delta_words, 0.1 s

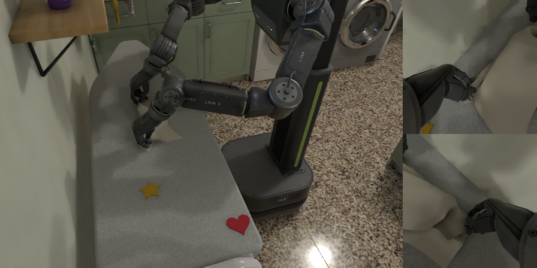R -205 665 879, 6 100 1, -98 6 -19, 0, tips 18 51 98, 18 61 105, 4 29 99, -11 43 103, -23 45 92. L -168 669 683, 4 100 1, 99 -4 16, 0, tips 17 -41 103, 18 -52 105, 4 -31 101, -10 -40 103, -23 -41 92. Camera 1563, 0 69 73, 100 1 0

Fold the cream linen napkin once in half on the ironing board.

R left 1 down 1t501522481i499475492m500499499l500500500 L left 18 down 2 near 3 cw 2t503466474i498523490m500504497l500499500
